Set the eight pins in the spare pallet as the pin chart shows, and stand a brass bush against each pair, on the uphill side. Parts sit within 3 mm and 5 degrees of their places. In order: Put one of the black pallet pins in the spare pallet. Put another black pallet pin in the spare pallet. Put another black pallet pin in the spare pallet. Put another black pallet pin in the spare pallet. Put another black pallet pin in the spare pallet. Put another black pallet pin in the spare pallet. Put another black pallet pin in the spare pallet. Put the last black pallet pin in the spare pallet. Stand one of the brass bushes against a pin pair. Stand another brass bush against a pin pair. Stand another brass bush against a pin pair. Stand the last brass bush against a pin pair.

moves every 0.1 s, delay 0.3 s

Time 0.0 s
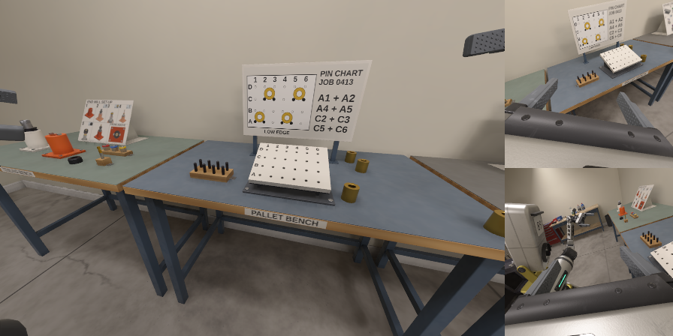C525 R557486292402515513515515598110e614537245 L407508321557527577568538437110e379557244 E526525

hold
R500498500 L500498500
R500493500e500493500 L500493500e500493500
R500486500e500486500 L500486500e500486499
R500480500e500480500 L500480500e500480500
R500475500e499476501 L500475500e499476502
R500475500e499476501 L500475500e499476502
R500478500e500479500 L500478500e500479501
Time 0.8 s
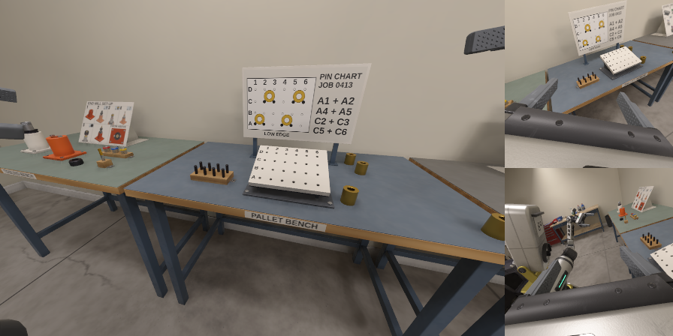C525 R558485292402515513515515598110e614538245 L407508321557527577568538437110e379558245 E526525

R500479500e500479500 L500478500e500479500
R500478500e500479500 L500479500e500478500
R500479500e500479500 L500479500e500479500
R500480500e500479499 L500480500e500480499
R500481500e500481500 L500481500e500481500
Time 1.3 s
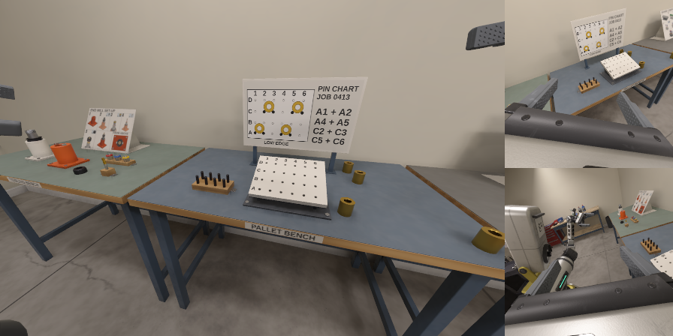C525 R558484292402516513515515598110e614536246 L407506321557527577568538437110e379556245 E526525

R500481500e500481500 L500482500e500482500
R500483500e500482500 L500483500e500482500
R500483500e500483500 L500483500e500483499
R500483500e500483500 L500483500e500483500
R500485500e500484500 L500484500e501484499
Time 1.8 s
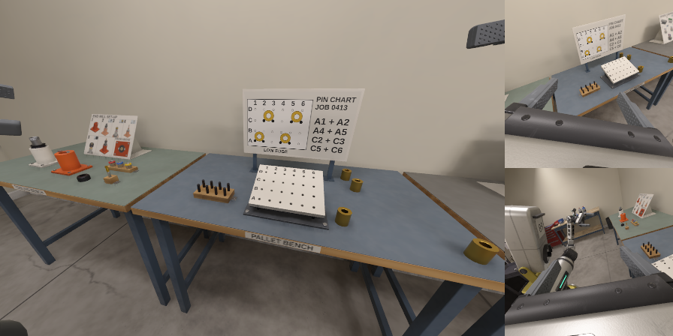C525 R557484292402516513515515598110e614537246 L407506321557527577568538437110e379557245 E526525

R500490500e501488498 L500489500e502488497
R500496500
hold
hold
hold
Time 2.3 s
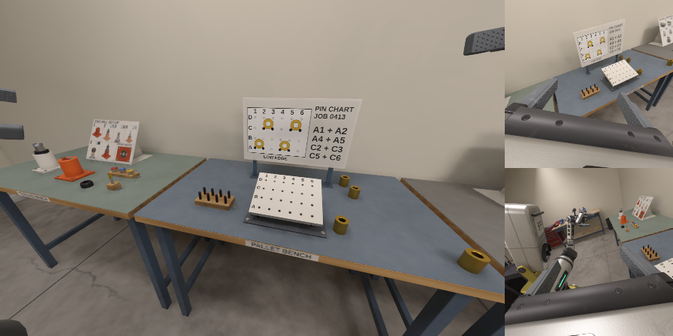C525 R557486292402516513515515598110e614538245 L407508321557527577568538437110e379557245 E526525

hold
B502500501
B512500504
B528500508
B542500511
B548501513
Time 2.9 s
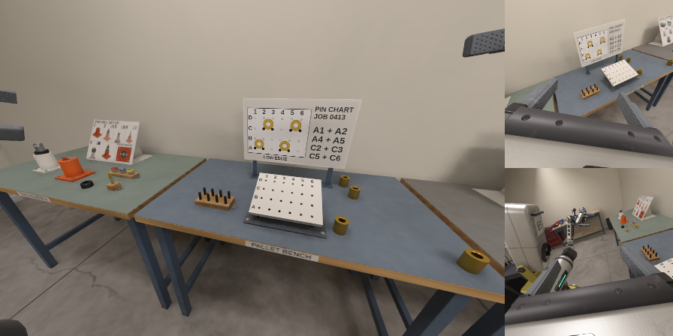C525 R557486292402516513515515598110e614537245 L407508321557527577568538437110e379557245 E526525

B545501513
B533500510
B515500504
hold
hold
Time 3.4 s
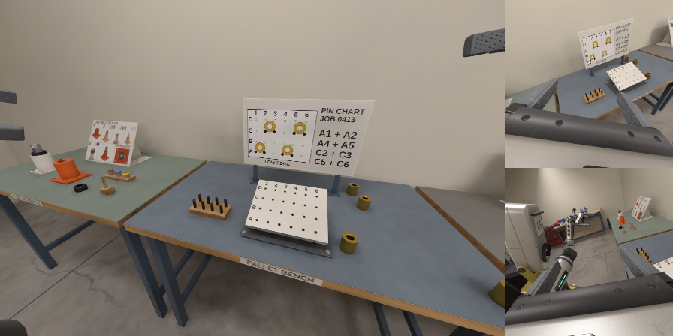C525 R557486293402515513515515598110e614537245 L407508321557527577568538437110e379557244 E526525

hold
hold
hold
hold
hold
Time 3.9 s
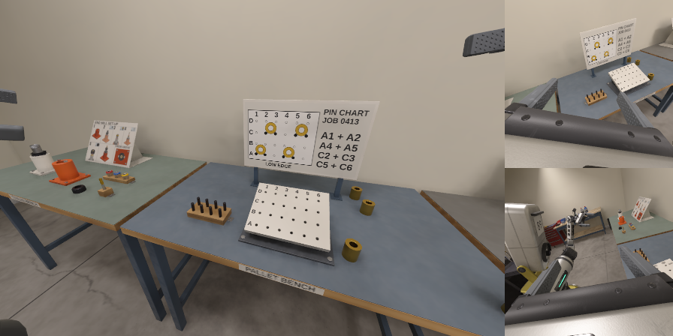C525 R557486292402516513515515598110e614537245 L407508321557527577568538437110e379557244 E526525

E499501
E484516
E458541
E433565
E425573
E440559
hold
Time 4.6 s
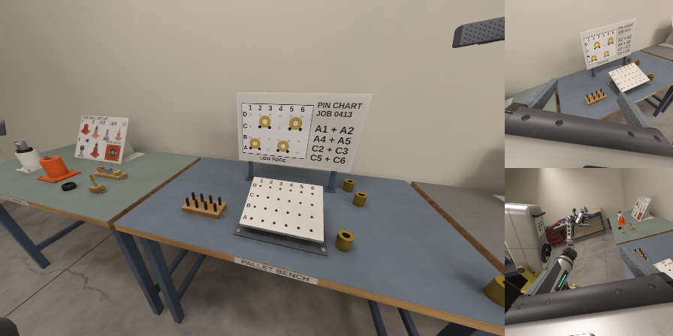C528 R554485296401516507510515598110e613536252 L401507315553527581571538441110e379556238 E522528

hold
hold
hold
hold
hold
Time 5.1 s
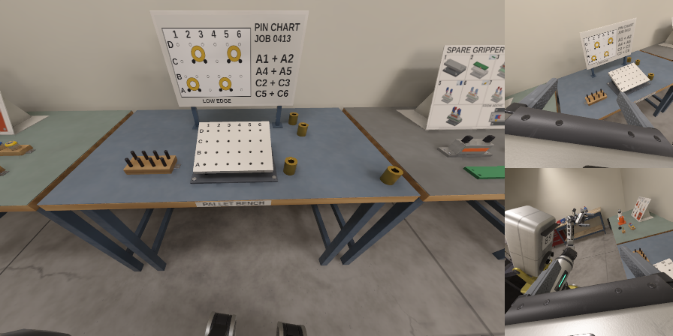C544 R532479311403516480482515597110e602530285 L381501287528527592585538463110e380550206 E506544

L501501501500500500460
L504505507498498501460
L507510514495496502460
L513517525492493504460
L518523533489491505472
L520527538488489506500
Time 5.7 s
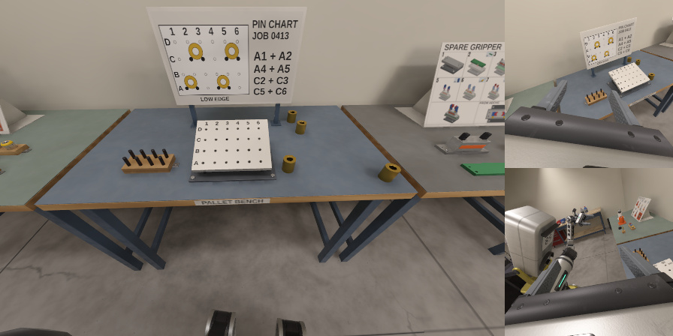C544 R532479311403516479482515597110e601530285 L381502287527528592585538464070e381550205 E506544

L521529539487489506500e489475512
L521529539487489505500e486472523
L520529539488490504500e485472535
L520530538488490503500
L520531537488490503500
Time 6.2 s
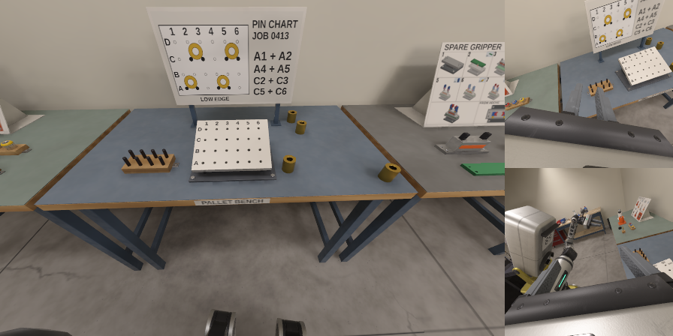C544 R532479311403516479482515597110e601530285 L390514305508547588587539471025e378540207 E506544

L519531537488490502500
L519532537488491501500
L518532537488491501500
L518533537488492500500
L517534536489492498500
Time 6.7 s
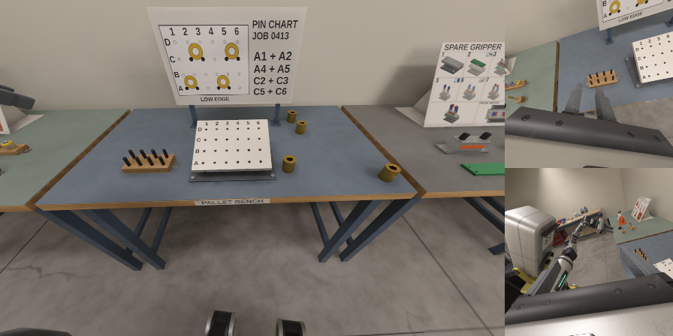C544 R532479311403516479482515597110e601530285 L401530325490566574590539478025e371528231 E506544

L516535535489492497500
L515536534490493496500
L515538534490494495500e518509539
L514539534491494493500e518508533
L512539534492494492500
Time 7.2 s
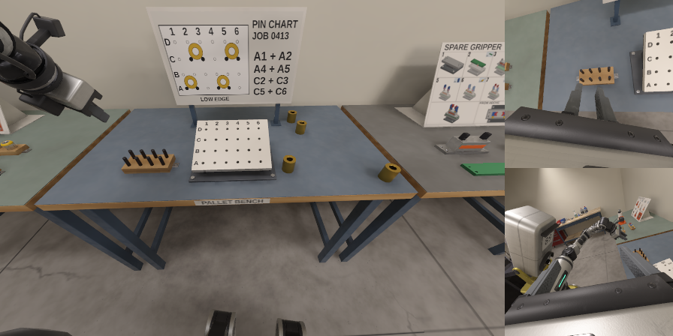C544 R532479311403516479482515597110e601530285 L410548345482581556593532484025e375531264 E506544

L510541532493495489500
L509542530494495487500
L506543526495496487500
L504542521497498489500
L502534513499499492500
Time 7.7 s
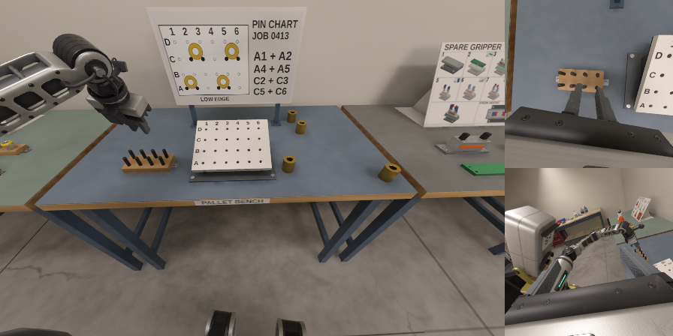C544 R532479311403516479482515597110e601530285 L417570362488591539598517490025e385536282 E506544

L500524505
L499512501
hold
hold
L500499500
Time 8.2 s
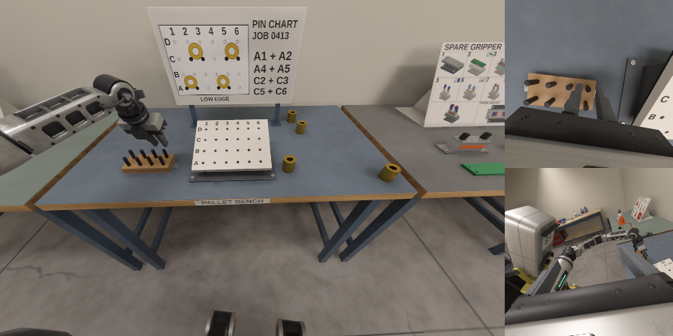C544 R532479311403516479482515597110e601530285 L420589371502594533600500494025e390544287 E506544

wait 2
L500508500
L501516500
L501521501
L501519501
L501513500
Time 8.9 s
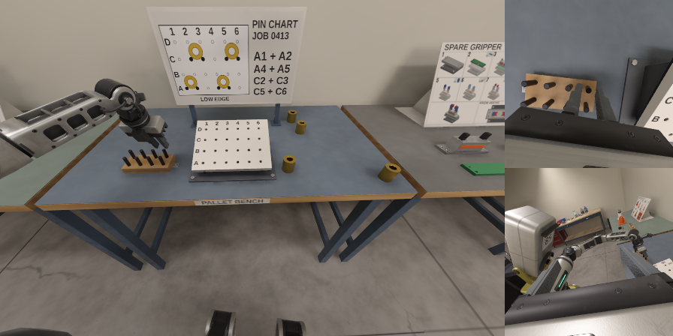C544 R532479311403515479482515597110e601530285 L419591372502594534600500494025e390544287 E506544

L500507499
hold
hold
L500500501500500500475
hold
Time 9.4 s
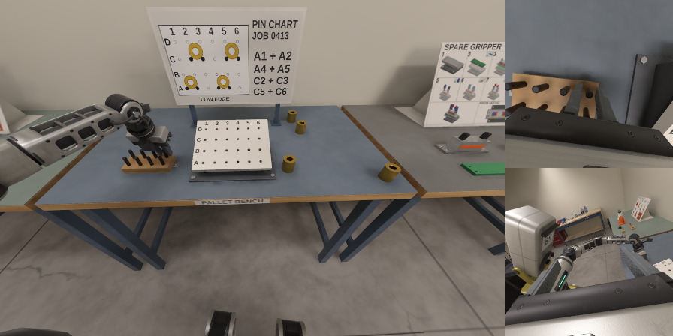C544 R532479311403516479482515597110e601530285 L420599372502594534600500494025e391547287 E506544

hold
hold
L500499500
L500496500
L500491500
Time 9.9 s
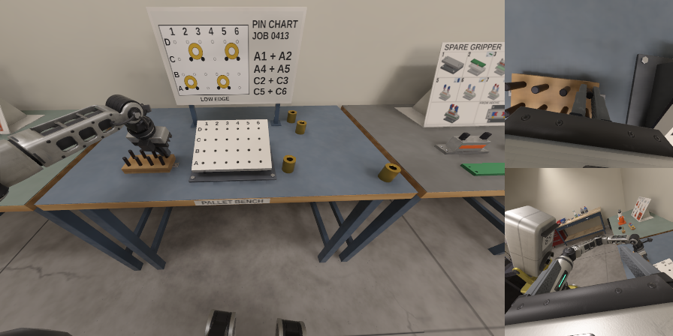C544 R532479311403516479482515597110e601530285 L420599372502594534600500494010e391547287 E506544

L500487500
L502483499
L509476499501500500500
L519469498503500500500
L532468497504501500500
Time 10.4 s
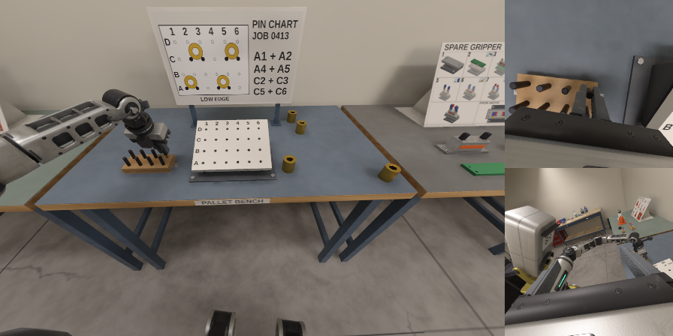C544 R532479311403516479482515597110e601530285 L420595372502594534600500494010e391546287 E506544

L543469497505502501500
L549473497506502501500
L551477496507502501500
L552481496507502500500
L553484498507502500500
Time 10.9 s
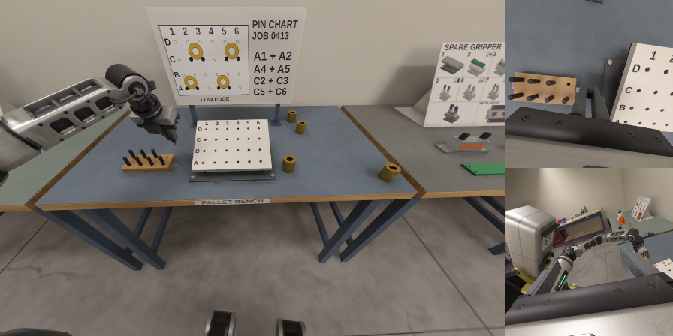C544 R532479311403516479481515597110e601530285 L435580370502592540600502492010e392543290 E506544

L554487499507503501500
L555490500507503501500
L555494500507502500500e533497520
L556496501507502500500
L556499502507502500500
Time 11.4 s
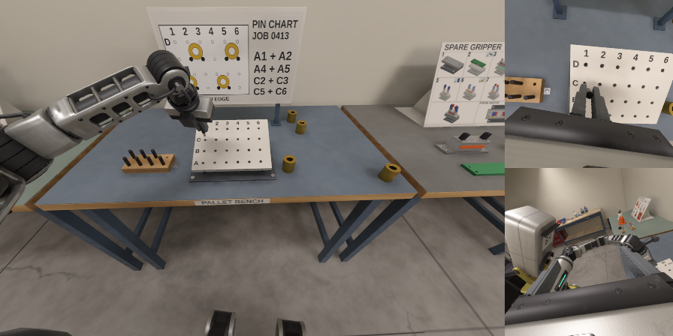C544 R532479311403516479482515597110e601530285 L463571369502586552599504489010e403542299 E506544

L556502503507502501500
L553507505507502501500
L549510506506502500500
L534514506504502500500
L519515506503501500500
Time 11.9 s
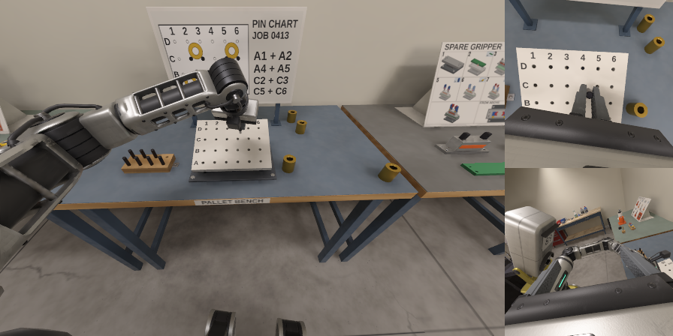C544 R532478311403516479482515597110e601530285 L493570370503579562599507486010e424541309 E506544

L507510504
hold
hold
hold
hold
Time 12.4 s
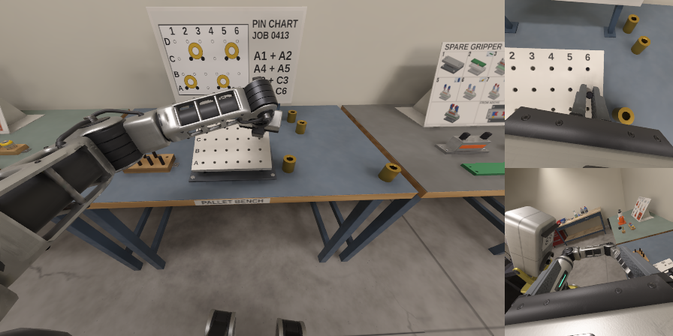C544 R532478311403516479482515597110e601530285 L506576373504575566599508485010e437544311 E506544

L500501500
L500502500
L500504501
L500505502
L500506502
L500506502
L500505502
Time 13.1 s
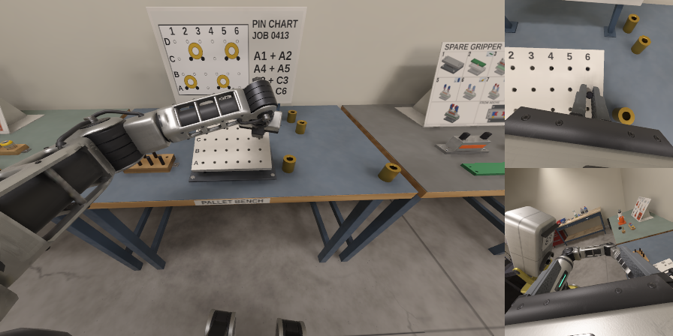C544 R532478311403516479482515597110e601530285 L506576373504575566599508485010e437545311 E506544

L500505502
L500505502
L500505502
L500505502
hold
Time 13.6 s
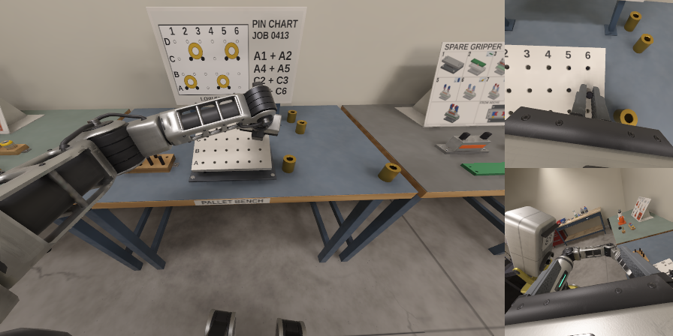C544 R532478311403516479482515597110e601530285 L506579374504575566599508485010e437546311 E506544

hold
L500500500500500500514
hold
hold
hold
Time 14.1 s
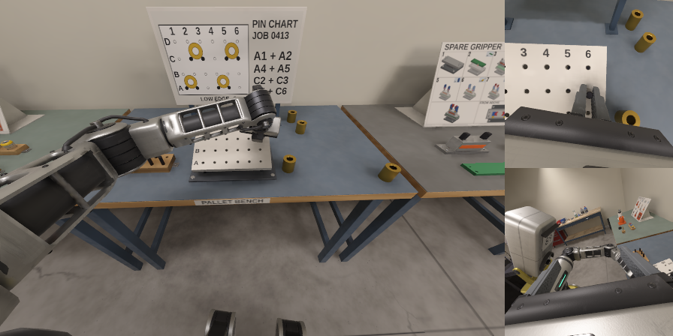C544 R532478311403516479482515597110e601530285 L506581375504575566599508485010e438547310 E506544

hold
L499494498
L498486494
L491476489497499500500
L480470484494498500500
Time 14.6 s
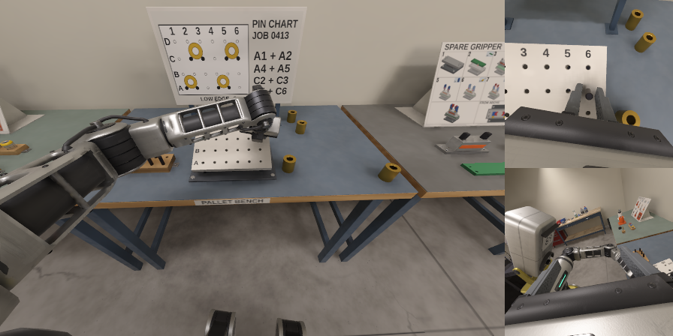C544 R532478311403516479482515597110e601530285 L506581375504575566599508485024e437547310 E506544

L466477483490497499500
L454490486487496499500
L447501490486496499500
L446506492487496499500
L446509493490497499500
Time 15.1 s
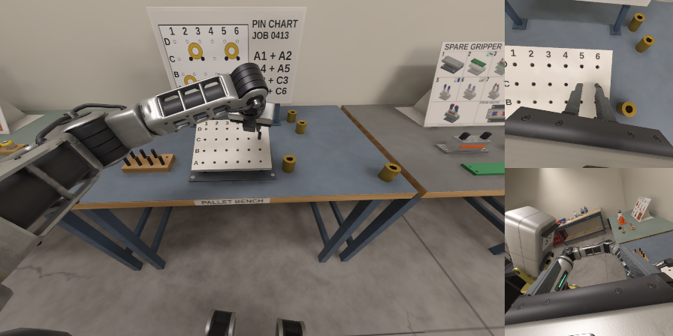C544 R532478311403515479481515597110e601530285 L498570369503580560599506487024e430542310 E506544

L446509494492497499500
L446509496493498499500
L446509497494498500500
L446510497495499500500
L447511497496499500500
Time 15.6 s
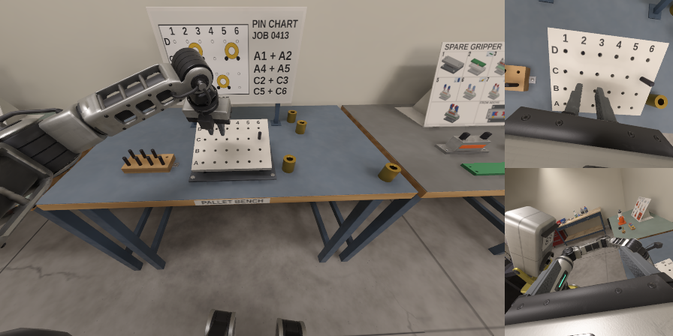C544 R532478311403515479482515597110e601530285 L469572364502590543600502492024e410542303 E506544

L447511498497499500500
L447512498498499500500
L450516498498499500500
L454521498498499500500
L466522498498499500500
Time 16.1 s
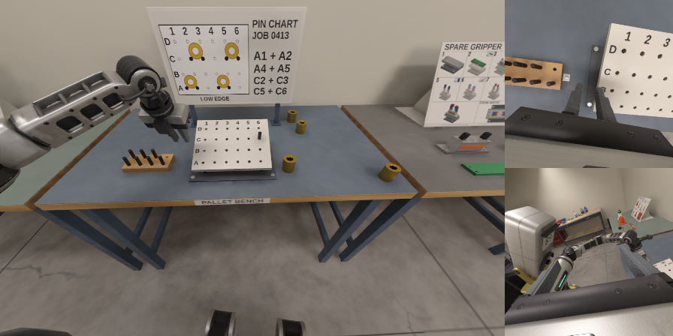C544 R532478311403515479482515597110e601530285 L438578363502594535600500494024e391543288 E506544

L481521499
L492514500
L497506500
hold
hold
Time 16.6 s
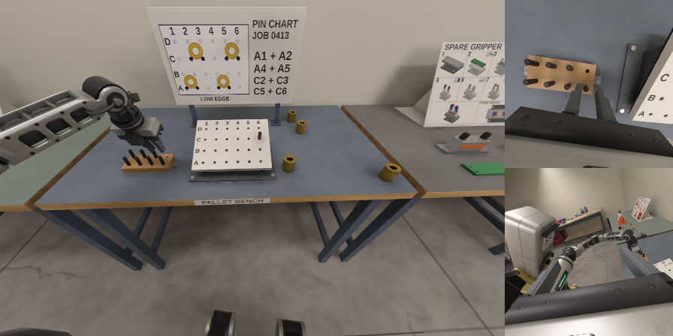C544 R532478311403516479482515597110e601530285 L421588362502595532600500495024e385544281 E506544

hold
L501508500
L501517500
L500522500
L500520500
L500514499
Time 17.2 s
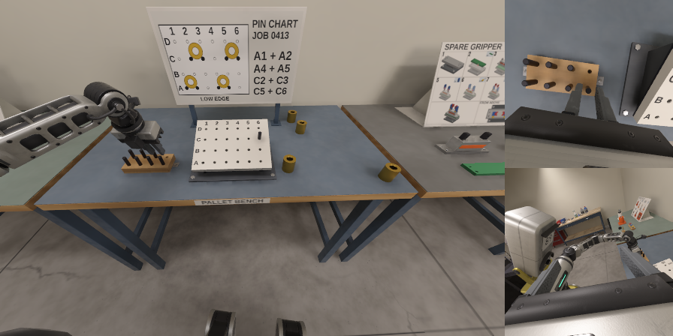C544 R532478311403516479482515597110e601530285 L420590362501595533600500496024e385545281 E506544

L500507499
L500502500
hold
L500500500500500500475
hold
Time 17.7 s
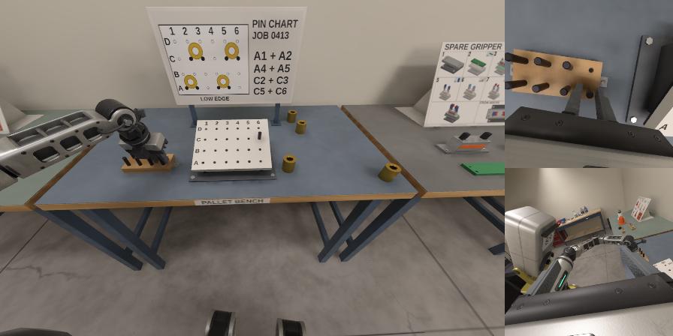C544 R532478311403516479482515597110e601530285 L420599362501595532600500496024e385547280 E506544

hold
hold
L500499500
L500496500
L500492500
